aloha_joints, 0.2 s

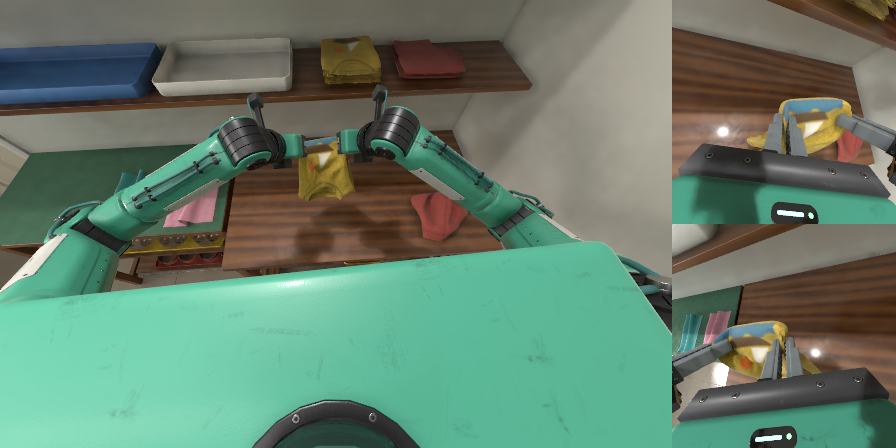R joints 40 32 -48 126 32 -82 58, 564 -77 1081, 61 35 -71, 21 -94 -28, 7. L joints 52 34 -62 124 35 -76 66, 566 40 1080, 59 -39 -71, -26 -92 29, 7. Torso joints 756. Base. Camera 118 -7 1526, 44 -5 -89, -11 -99 0
[0.900, 0.594, -1.075, 2.157, 0.608, -1.325, 1.152, 0.06, 0.699, 0.565, -0.829, 2.199, 0.565, -1.439, 1.008, 0.06, 0.756, 0.000, 0.000, 0.000]

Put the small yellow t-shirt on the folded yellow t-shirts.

[0.946, 0.555, -1.064, 2.166, 0.577, -1.365, 1.155, 0.06, 0.733, 0.586, -0.795, 2.229, 0.570, -1.442, 0.991, 0.06, 0.756, 0.000, 0.000, 0.000]
